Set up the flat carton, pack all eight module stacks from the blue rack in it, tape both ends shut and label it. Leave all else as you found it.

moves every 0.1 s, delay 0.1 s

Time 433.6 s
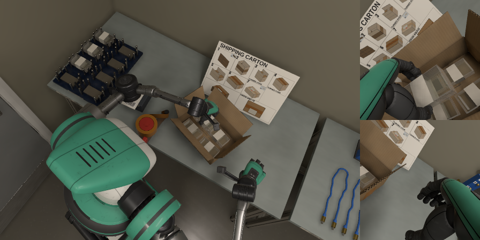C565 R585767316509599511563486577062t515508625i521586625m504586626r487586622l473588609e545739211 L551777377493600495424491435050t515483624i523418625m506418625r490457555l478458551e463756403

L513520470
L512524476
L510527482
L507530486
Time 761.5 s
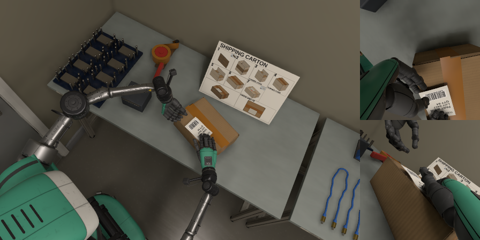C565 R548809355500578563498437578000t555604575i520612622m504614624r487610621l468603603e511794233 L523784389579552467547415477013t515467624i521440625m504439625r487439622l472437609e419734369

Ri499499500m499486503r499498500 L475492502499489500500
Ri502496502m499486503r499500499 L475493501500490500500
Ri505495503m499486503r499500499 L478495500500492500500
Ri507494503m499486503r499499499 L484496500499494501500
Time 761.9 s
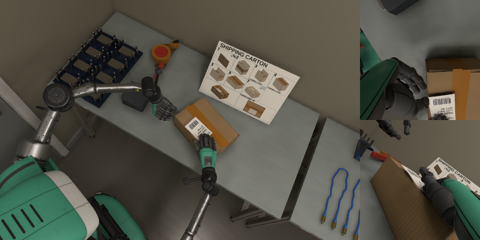C565 R548809355500578562498438578000t555604575i519613621m504615624r487612620l468603603e511794233 L512781389583552480550415485013t515467624i521439625m504439625r487439622l472437609e405728373

Ri507493503m499486503r500496500 L492498501
Ri506492503r501495502
Ri503492503m498486503r502494503 L502501500500500500500
Ri501494502m497486503r502495503 L502501500
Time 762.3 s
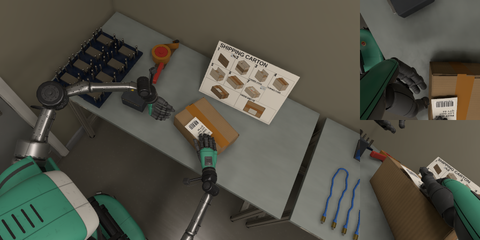C565 R548809355500578562498438578000t555604575i524613621m505615624r487610619l468603603e511794233 L508780390584552483551415488013t515467624i521439625m504439625r487439622l472437609e400727374

Ri497495502m495486503r501495503
Ri495495502r501495503
Ri493495502m495486503r500494503
Ri493495502r501494502 L502501502
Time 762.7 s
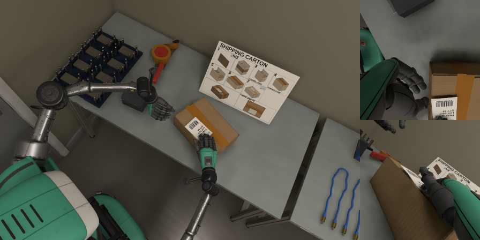C565 R548809355500578563498437578000t555604575i522612621m503614624r487611621l468603603e511794233 L508780389584552483551415487013t515467624i521439625m504439625r487439622l472437609e400727374

Rm498486503r501495501 L503502502
Ri498493503m500486503r502498500 L503502502
Ri501492503m502486503r502500499
Ri505491504m503486503r503501498
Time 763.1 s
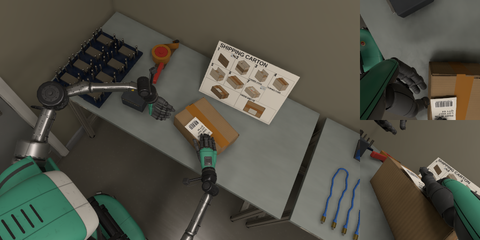C565 R548809355500578563498437578000t555604575i518611622m502614624r486610621l468603603e511794233 L509780390584552483551415487013t515467624i521439625m504439625r487439622l472437609e401727374

Ri507490504m504486503
R501511499496501501500i507490504r501499499
R500511499496502501500i505489504r499498501
R498511499496503501500i502488504m499486503r498499501
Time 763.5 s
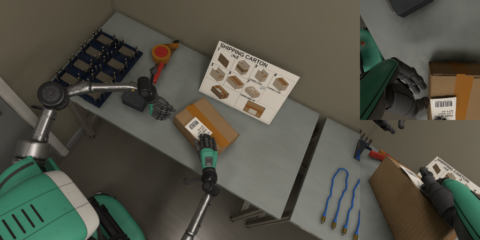C565 R548809355500578563499437578000t555604575i524611622m507614624r489611619l468603603e511794233 L509780390584552483551415487013t515467624i521439625m504439625r487439622l472437609e401727374

R498510498496504500500i499488504m496486503
R498510498496504500500i496488504m493486503r497498502 L501501500
R498510497496504500500i494491503r497497503e502497493
R499510497496504501500i494492503m494486502r498496503
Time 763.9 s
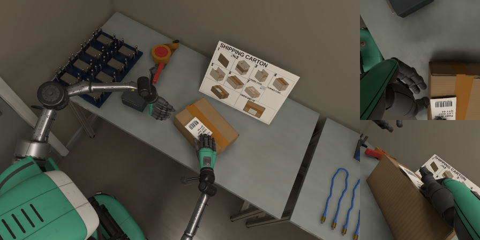C565 R547808355504578562504438578000t555604575i522610622m504613624r486610621l468603603e511795231 L509780390584552483551415488013t515467624i521439625m504439625r487439622l472437609e401727374

R501510497497504501500i496493502r500495502
R502510497497504501500m498486502r503495501
Ri501493503m502487503r505499499
Ri503497502m505488503r506502497
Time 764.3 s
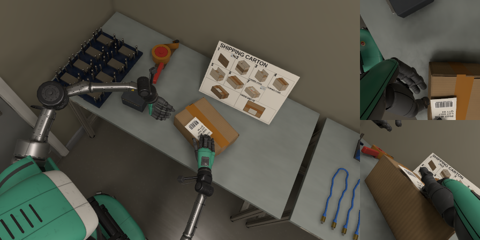C565 R546808354507578562507438578000t555604575i519609623m500611624r486609622l468603603e512794229 L509780390584552483551415488013t515467624i521439625m504439625r487439622l472437609e401727374

Ri505500500m507489503r505504497
R502511497i504500500m507489503r502503497
R501509498i502497501m505487503r498500500
R500504500498500501500i498494502m502486503r496498502
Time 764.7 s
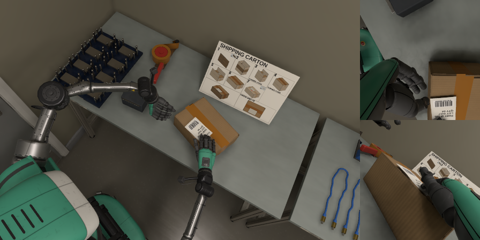C565 R548809354507578562508438578000t555604575i525613621m507615624r491612618l468603603e512794229 L509780390584552483551415487013t515467624i521439625m504439625r487439622l472437609e401727374

R499499502499500501500i494495502m499486503
R498494502500500500500i492495502m495486503
R495490502501499500500i492495502m493488502
R490489502501499500500i498498500m493492500
